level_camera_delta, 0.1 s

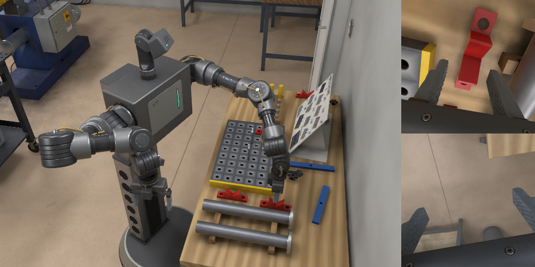R -203 1067 903, 0 100 0, 99 0 -16, 110. L 285 1316 1153, -1 100 0, -21 0 -98, 51. Base. Camera 2238, -2 64 77, 100 3 0

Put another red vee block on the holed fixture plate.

R500500501 L501501492500506499500 B500500500
